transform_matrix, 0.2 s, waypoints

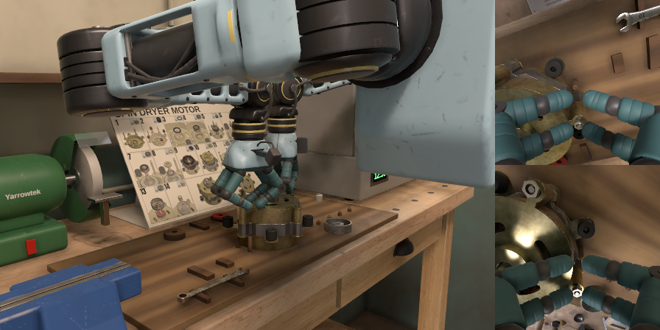R 421 -134 90, 0 -1 -100, 45 -89 1, 7, tips 19 -12 109, 19 12 109, -19 12 109, -19 -12 110. L 387 4 92, 1 0 -100, 30 95 0, 8, tips 19 12 109, 19 -12 109, -19 -12 109, -19 12 109. Base. Camera -135 573 318, 67 -72 -18, -74 -68 0
right matrix: 0.893 0.451 0.000 0.421 0.451 -0.893 -0.006 -0.134 -0.003 0.005 -1.000 0.090; gripper: 0.007; thumb: 0.019 -0.012 0.109; index: 0.019 0.012 0.109; middle: -0.019 0.012 0.109; ring: -0.019 -0.012 0.110
left matrix: -0.953 0.304 0.005 0.387 0.304 0.953 0.002 0.004 -0.004 0.003 -1.000 0.092; gripper: 0.008; thumb: 0.019 0.012 0.109; index: 0.019 -0.012 0.109; middle: -0.019 -0.012 0.109; ring: -0.019 0.012 0.109
base: 0.000 0.000 0.000

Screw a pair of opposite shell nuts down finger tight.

right matrix: 0.895 0.447 0.003 0.421 0.447 -0.895 -0.004 -0.134 0.001 0.005 -1.000 0.090; gripper: 0.001; thumb: 0.019 -0.007 0.109; index: 0.019 0.007 0.110; middle: -0.019 0.007 0.109; ring: -0.019 -0.007 0.110
left matrix: -0.952 0.307 0.005 0.387 0.307 0.952 0.001 0.004 -0.004 0.002 -1.000 0.092; gripper: 0.002; thumb: 0.019 0.007 0.109; index: 0.019 -0.007 0.109; middle: -0.019 -0.007 0.109; ring: -0.019 0.007 0.109
